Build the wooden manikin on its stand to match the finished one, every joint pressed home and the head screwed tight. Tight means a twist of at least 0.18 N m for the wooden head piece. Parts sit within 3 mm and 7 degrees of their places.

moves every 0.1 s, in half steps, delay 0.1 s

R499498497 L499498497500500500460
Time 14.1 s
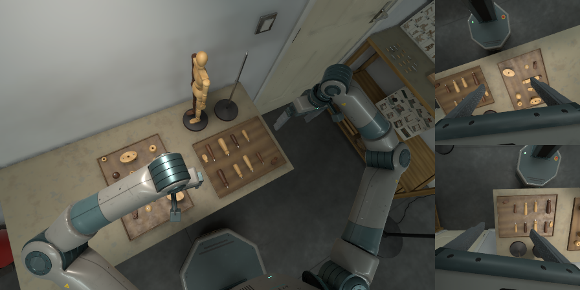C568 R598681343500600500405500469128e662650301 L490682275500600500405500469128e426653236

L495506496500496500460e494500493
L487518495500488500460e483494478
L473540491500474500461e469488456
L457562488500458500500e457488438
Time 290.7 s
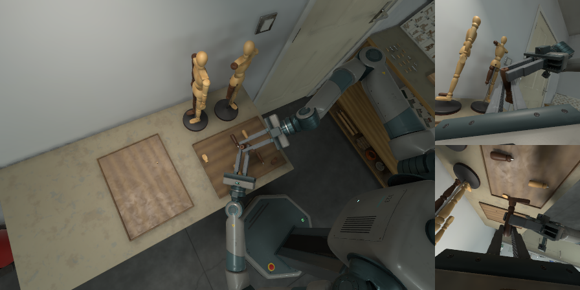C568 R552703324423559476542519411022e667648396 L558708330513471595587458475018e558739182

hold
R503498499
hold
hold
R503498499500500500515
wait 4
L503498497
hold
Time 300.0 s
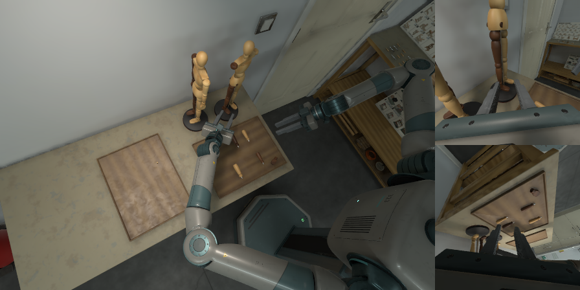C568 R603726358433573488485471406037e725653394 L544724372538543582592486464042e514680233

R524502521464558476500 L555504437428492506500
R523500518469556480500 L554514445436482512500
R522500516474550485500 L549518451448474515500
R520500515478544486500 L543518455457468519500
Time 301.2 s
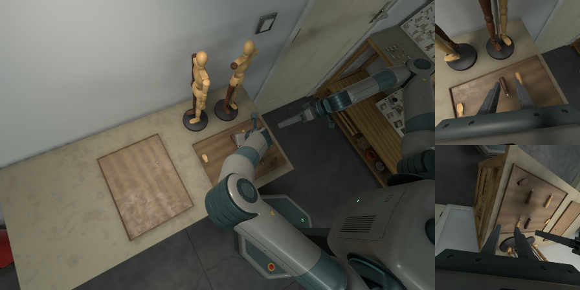C568 R609727365446584498432454443037e724653394 L560733351494590544596493528042e526623261

L487546495497464512500e524542545
L488540502499478506500
L492524503
L496512500
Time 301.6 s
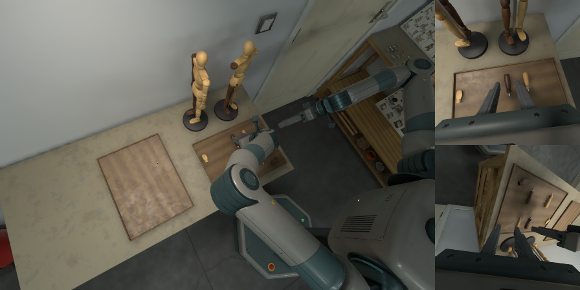C568 R610727365446584498432454443037e725653394 L558741350480590540588499547042e529630268

L498502499
hold
hold
hold
L499506502
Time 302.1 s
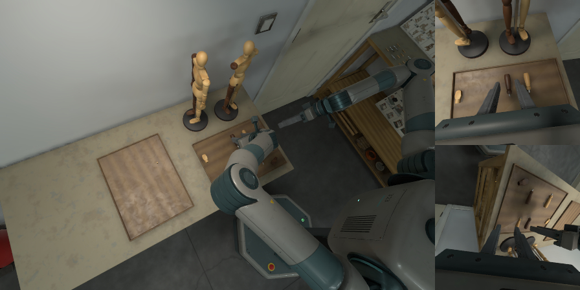C568 R610727365446584498432454443037e725653394 L558742351479589540588499547042e530632269

L496518505499500502500
L493534512
L490546519
L489550521
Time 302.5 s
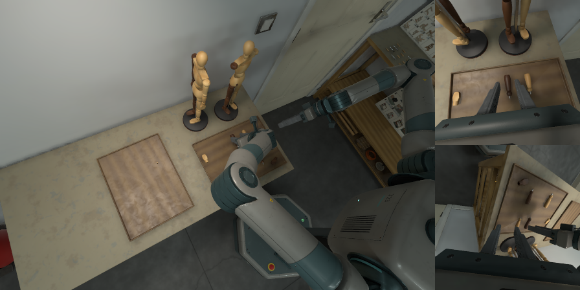C568 R610727365446584498432454443037e725653394 L557746352479590539588500547042e530634271

L490544519
L493532512e498548504
L495518507e494540498
L497508503e493530495
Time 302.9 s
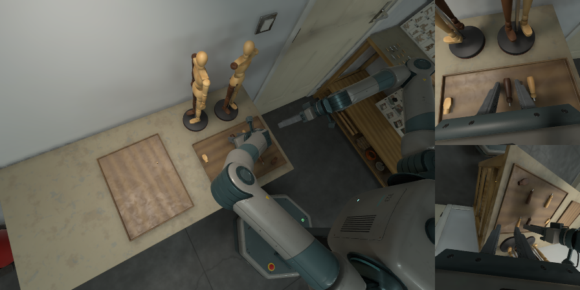C568 R610727365446584498432454443037e724653394 L556753356479590539588500547042e531642273

Le495518496
hold
hold
hold
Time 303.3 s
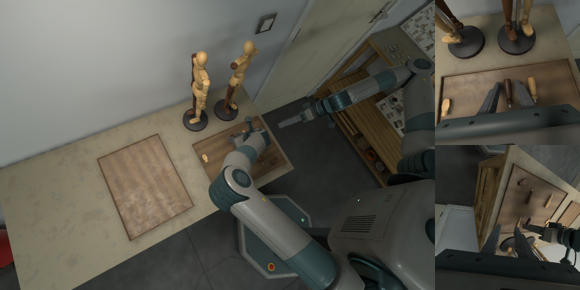C568 R610727365446584498432454443037e725653394 L555754356479590539588500547042e530645272

R501498498 L502498496500500500460
hold
hold
hold
hold
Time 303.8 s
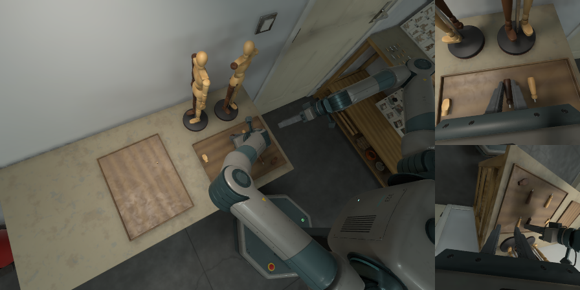C568 R610727365446584498432454443037e725653394 L555754356479590539588500547021e530645272

hold
L499488497
L499478497
L499452497
L499430497e496450490
L490404504503506499500e492430479
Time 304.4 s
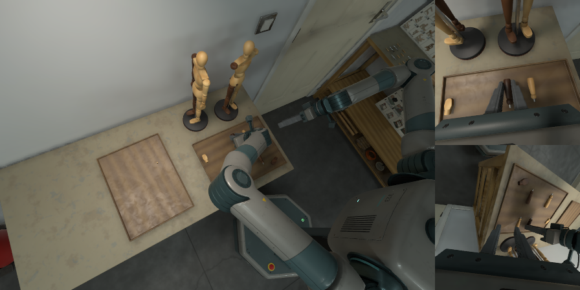C568 R610727365446584498432454443037e725653394 L555751356479590539588500547021e529643271

L478388510506514501500e484422465
L461380520513528501500e471426444
L445380527520538500500e460440426
L430384531527546498500e450454409
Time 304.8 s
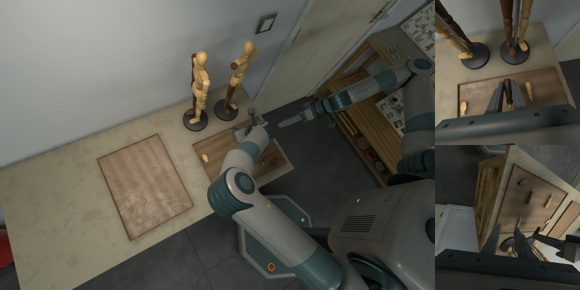C568 R610727365446584498432454443037e725653394 L552734358481588543591499541021e527631266

L423390532532550496500e448468402
L425398527536548496500e451484405
L434408522539542495500e455500411
L443414517540538493500
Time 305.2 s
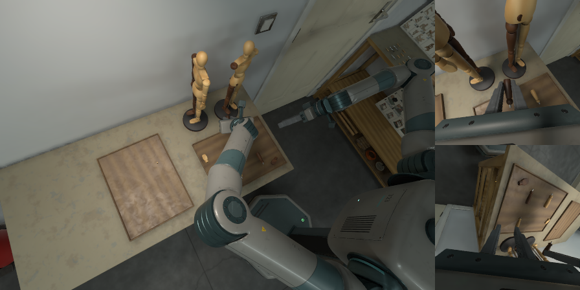C568 R610727365446584498432454443037e725653394 L540716363497580560599493514021e519624250

L453418515543532492500e455552418
L458418512548528490500e449600411
L466420509552524490500e450648409
L473416508559520488500
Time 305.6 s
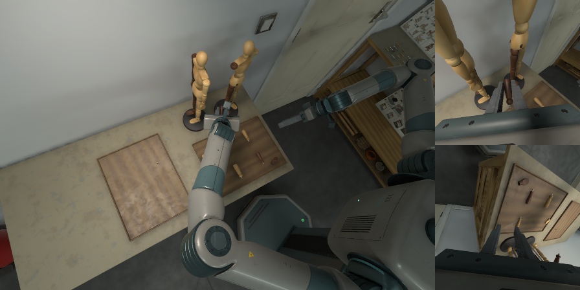C568 R610727365446584498432454443037e725653394 L532702367514564576599488492021e512630235

L486414507566516489500
L500414511572508489500
L512416514575500493500
L521424513574492495500
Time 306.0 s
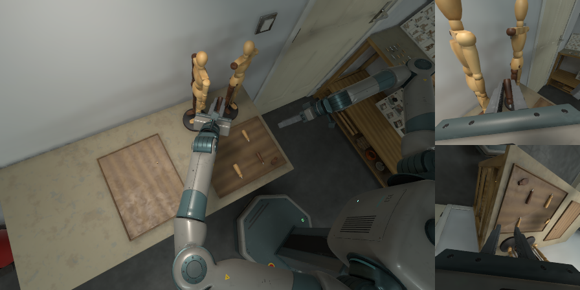C568 R610727365446584498432454443037e725653394 L529688369525533591597488477021e507657223

L527430514571488496500
L529440513565484495500
L528448512560482497500e606716536
L529456514556480500500e640720560
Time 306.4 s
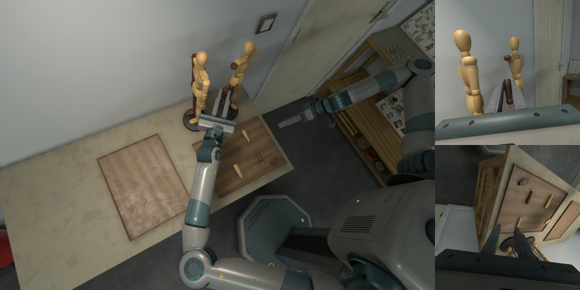C568 R610727365446584498432454443037e725653394 L532676372521494598598496479021e513687221

L527464524552480500500
L520476535543482501500
L514488545529486499500
L511496550516490498500
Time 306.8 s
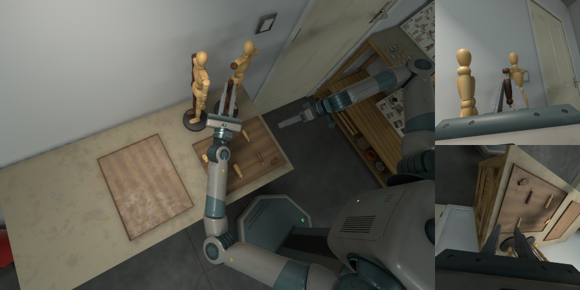C568 R610727365446584498432454443037e725653394 L536669377512466593599502488021e537720233

L511498546
L508498536
L505498524
L503496514
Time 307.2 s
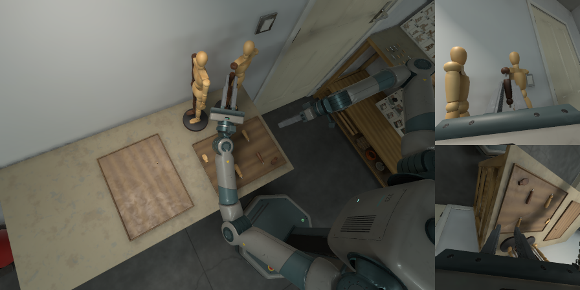C568 R610727365446584498432454443037e725653394 L537669385507460591600502493021e552727246

hold
hold
hold
hold
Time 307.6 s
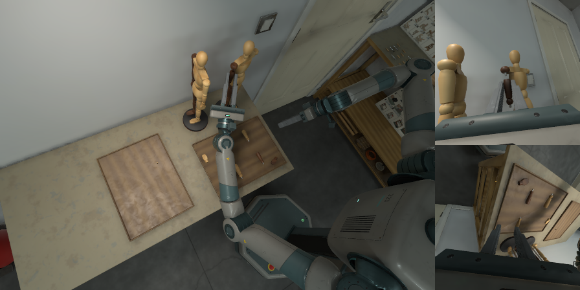C568 R610727365446584498432454443037e725653394 L537669387507460591600502493021e553727248

hold
L502492496
L500488496501500498500
L500484496499500497500
L499484497
L497484497499500497500
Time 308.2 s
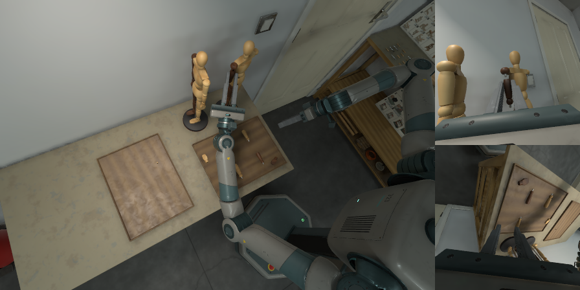C568 R610727365446584498432454443037e725653394 L537668387507460591600501493021e552726248

L500486496
L500488496
L502488496
L502486496
